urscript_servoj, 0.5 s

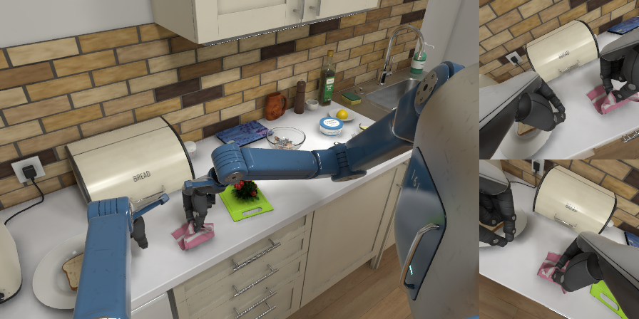R joints 17 37 -27 120 15 -96 84, 657 -275 991, 6 27 -96, 71 -69 -15, 0, tips 22 56 175, 23 77 177, 10 64 89, -14 61 79, -31 60 72. L joints 72 15 -89 78 71 -44 25, 774 -165 1019, -16 -16 -97, -72 69 0, 0, tips 20 -58 175, 25 -75 178, 9 -62 97, -14 -59 86, -30 -57 78. Torso joints 567. Camera 370 439 1765, 16 -80 -58, -98 -19 -2
servoj([0.2899, 0.6403, -0.4755, 2.0902, 0.2689, -1.6838, 1.4648]) # right
rq_move(255) # right
set_thumb([0.022, 0.056, 0.175]) # right
set_index([0.023, 0.077, 0.177]) # right
set_middle([0.010, 0.064, 0.089]) # right
set_ring([-0.014, 0.061, 0.079]) # right
set_little([-0.031, 0.060, 0.072]) # right
servoj([1.2524, 0.2698, -1.5494, 1.3592, 1.2366, -0.7639, 0.4348]) # left
rq_move(255) # left
set_thumb([0.020, -0.058, 0.175]) # left
set_index([0.025, -0.075, 0.178]) # left
set_middle([0.009, -0.062, 0.097]) # left
set_ring([-0.014, -0.059, 0.086]) # left
set_little([-0.030, -0.057, 0.078]) # left
set_torso([0.567])

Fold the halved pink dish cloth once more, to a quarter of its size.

servoj([0.3380, 0.6326, -0.3714, 1.9142, 0.5016, -1.6540, 1.3665]) # right
set_thumb([0.023, 0.074, 0.169]) # right
set_index([0.026, 0.059, 0.170]) # right
set_ring([-0.015, 0.061, 0.079]) # right
set_little([-0.030, 0.060, 0.073]) # right
servoj([1.2526, 0.2710, -1.5494, 1.3614, 1.2362, -0.7642, 0.4358]) # left
set_thumb([0.021, -0.060, 0.175]) # left
set_index([0.025, -0.073, 0.178]) # left
set_middle([0.009, -0.062, 0.098]) # left
